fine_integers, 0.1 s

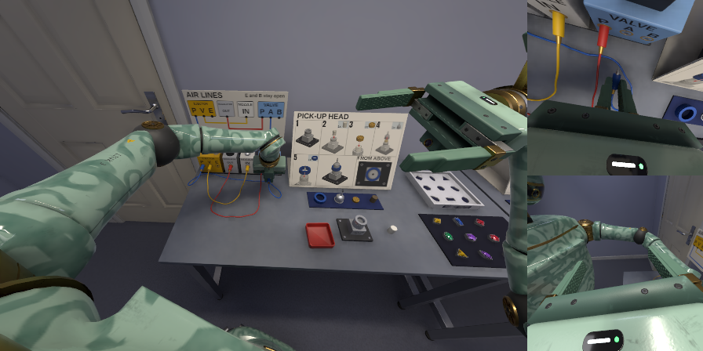R 395 -45 452, -43 90 -7, 89 44 11, 110. L 605 182 62, 20 6 -98, 32 -95 0, 12. Base. Camera 152 29 569, 65 25 -71, 36 -93 0
39546,-4525,45218,-8394,-15062,-9286,11000,60511,18246,6199,-30522,-5018,-3318,1202,0,0,0

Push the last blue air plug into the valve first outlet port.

39537,-4507,45220,-8391,-15066,-9288,11000,62408,18848,6134,-30597,-4900,-3496,7,13,1,-1
